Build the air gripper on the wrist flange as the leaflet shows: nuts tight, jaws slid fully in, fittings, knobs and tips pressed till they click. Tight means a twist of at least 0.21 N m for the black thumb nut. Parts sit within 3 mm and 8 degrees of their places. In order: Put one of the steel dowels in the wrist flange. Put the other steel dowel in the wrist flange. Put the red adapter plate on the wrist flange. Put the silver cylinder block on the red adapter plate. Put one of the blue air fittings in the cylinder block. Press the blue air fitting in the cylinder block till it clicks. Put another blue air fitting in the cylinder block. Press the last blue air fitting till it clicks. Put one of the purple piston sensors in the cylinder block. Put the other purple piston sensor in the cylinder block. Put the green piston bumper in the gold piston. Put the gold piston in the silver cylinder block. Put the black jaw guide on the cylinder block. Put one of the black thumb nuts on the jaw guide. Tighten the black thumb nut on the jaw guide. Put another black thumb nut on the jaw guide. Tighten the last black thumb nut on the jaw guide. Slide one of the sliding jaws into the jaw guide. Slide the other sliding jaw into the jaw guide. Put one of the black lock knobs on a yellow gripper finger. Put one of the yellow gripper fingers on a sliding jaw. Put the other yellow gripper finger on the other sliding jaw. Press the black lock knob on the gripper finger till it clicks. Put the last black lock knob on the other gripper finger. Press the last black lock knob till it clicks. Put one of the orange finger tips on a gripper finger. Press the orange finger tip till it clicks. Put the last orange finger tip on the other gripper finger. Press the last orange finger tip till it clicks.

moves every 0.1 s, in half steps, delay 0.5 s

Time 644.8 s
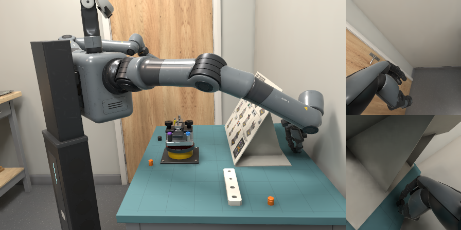C516 R603608491515599501492501600001t514534623i525559624m506544565r487541558e522527454 L472558662500600500420500440041t517482624i526424625m506424625r487460566e360508643

R467480410498504500500
R449474420498508500500
R431468437500512502500
R420466451500514502500
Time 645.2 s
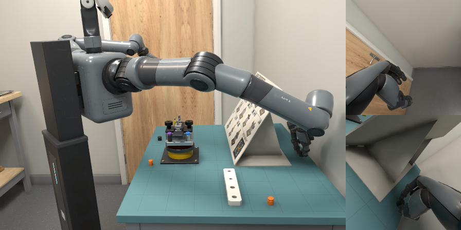C516 R601605472515599501492500600002t515534623i525560624m506545564r487542557e518526450 L472558662500600500420500441041t517482624i526424625m506424625r487460566e360508643

R411466464500518500500t508519493
R408466471500520500500e409426474
R407466477500520502500e408436481
R407466483502518502500
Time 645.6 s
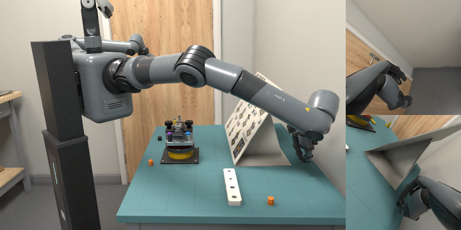C516 R591599455515599500497501600002t515534623i525560624m506545564r486543556e509517442 L472558662500600500420500441041t517482624i526424625m506424625r487460566e360508643

R411470486500516502500
R418474490500514500500
R430478494502510500500
R445482497502506502500
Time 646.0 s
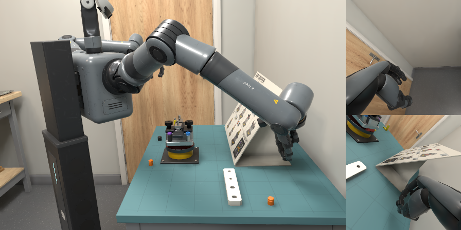C516 R572592449515599497511501599002t516534623i525560624m506545564r486543556e490501437 L472558662500600500420500441041t517482624i526424625m506424625r487460566e360508643

R470492498
hold
hold
hold
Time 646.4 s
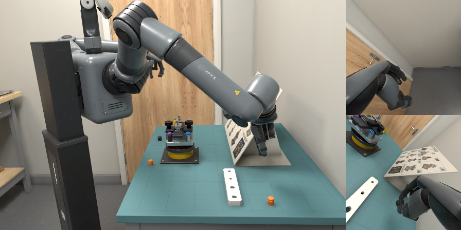C516 R554585447515599496522501598002t517534623i525560624m506545564r486543556e473491437 L471558662500600500420500440041t517482624i526424625m506424625r487460566e360508643

hold
L500500500 B500500499
R502498502 B499500498
R503500505 L504500499 B499500496
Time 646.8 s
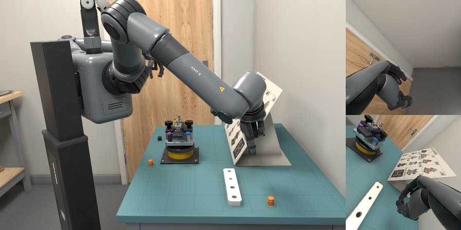C516 R551584446514599496523501597002t517534623i525560624m506545564r486543556e469489438 L472558662500600500420500440041t517482624i526424625m506424625r487460566e360508643

R505500505 L507500497500502500500 B498500495
R507500507 L507498495 B498500493
R508498510 L505498497 B497500492
R511498515500498498500 L505500497 B497500491
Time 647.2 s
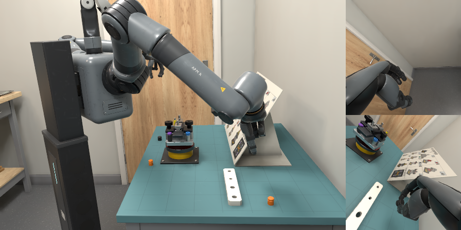C516 R551584446514599496523501597002t517534623i525560624m506545564r486543556e469489438 L472558662500600500420500441041t517482624i526424625m506424625r487460566e360508643

R514500519500496498500 L505500497500502500500 B496500490
R516500522500496500500 L504500499 B496500489
R518500524500496500500 L504500499 B496500488
R519498526500496500500 L505500497 B495500487
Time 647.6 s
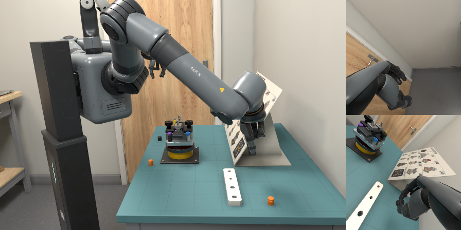C516 R550584445514599495525501597002t517534623i525560624m506545564r486543556e468489436 L475558660500600500418500443041t517482624i526424625m506424625r487460566e363509644

R523498529500496500500 L505500497 B495500486
R524498531500494500500 L505498497500502500500 B494500485
R526500534500494500500 L505498497 B494500484
R527500536500494500500 L505500497 B493500482
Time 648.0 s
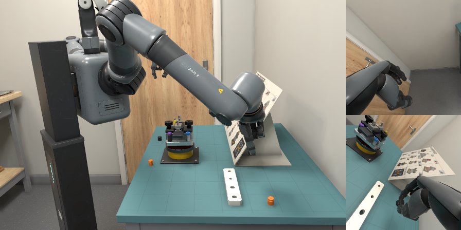C516 R549584444514599495525501597002t517534623i525560624m506545564r486543556e466490433 L478558656500600500416500446041t517482624i526424625m506424625r487460566e366510646

R529498538500494498500 L505500497 B493500481
R531498541500494498500e522516492 L505500497500502500500 B493500480
R532498543500494500500 B493500480
R534498546500492500500 L502500498 B492500480
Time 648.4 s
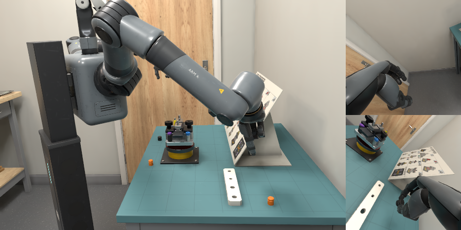C516 R549584443514599495526501597002t517534623i525560624m506545564r486543556e465491429 L483558651500600500413500451041t517482624i526424625m506424625r487460566e370511647

R535500550500492500500 B492500479
R537498550502492498500 L502500498 B492500478
R539498551502492498500 L502500498 B491500477
R541498551500490500500 L503500496 B491500476
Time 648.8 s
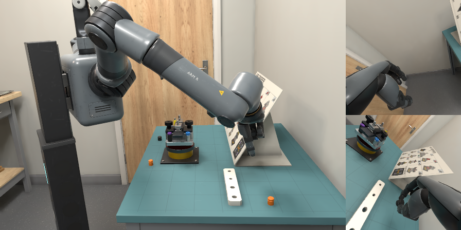C516 R548584442514599495527501596002t517534623i525560624m506545564r486543556e462494423 L489558644500600500410500457041t517482624i526424625m506424625r487460566e376511648

R538498553500490500500 L503498496500502500500 B491500476
R540498555500492498500 B491500475
R542498557500492498500 L502500498 B490500475
R543498560500490500500 B490500475
